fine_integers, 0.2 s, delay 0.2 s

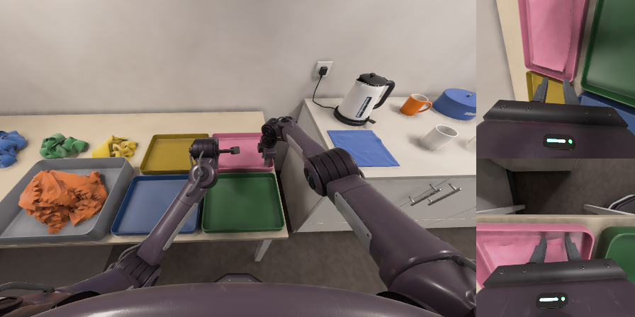R 671 -133 23, 3 1 -100, -99 -12 -3, 36. L 590 95 147, 59 -1 -81, -81 1 -59, 30. Base. Head 0 50. Camera 134 1 681, 64 0 -77, 0 -100 0
67145,-13318,2267,-23262,20701,-321,3600,59047,9496,14749,-18497,18730,-6079,2960,0,0,0,9,8742

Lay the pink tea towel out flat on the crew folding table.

67205,-13378,1398,-23192,20773,-303,3600,59001,9476,14720,-18492,18729,-6079,2962,-9,18,1,3,8742
